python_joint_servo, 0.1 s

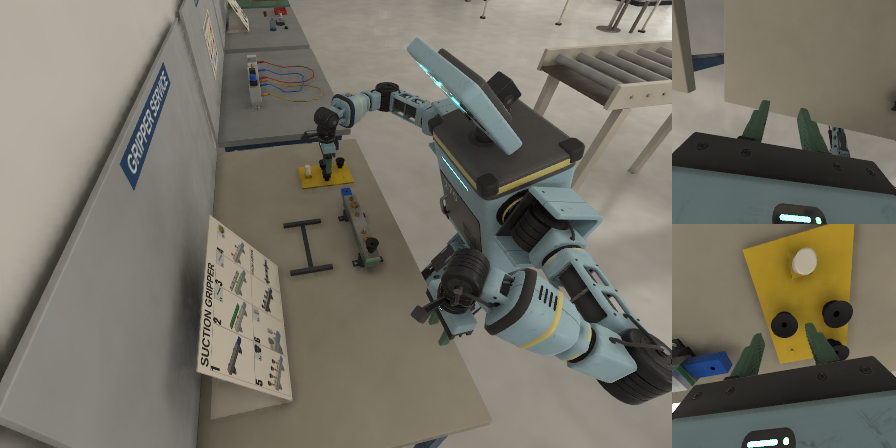R joints 103 74 -82 106 -92 91 -149, 448 -426 81, 0 0 -100, 1 -100 0, 58. L joints 123 84 -84 126 102 -103 -134, 349 395 189, 0 0 -100, 4 -100 0, 40. Torso joints 448. Base. Camera 655 698 877, -15 -69 -70, -98 21 1
right.servo_j([1.790, 1.284, -1.424, 1.845, -1.614, 1.580, -2.592])
right.gripper.move(0.058)
left.servo_j([2.151, 1.462, -1.465, 2.201, 1.773, -1.802, -2.342])
left.gripper.move(0.040)
torso.move(0.448)
base.move(0.000, 0.000, 0.000)

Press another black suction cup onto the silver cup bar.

right.servo_j([1.789, 1.283, -1.423, 1.845, -1.614, 1.579, -2.584])
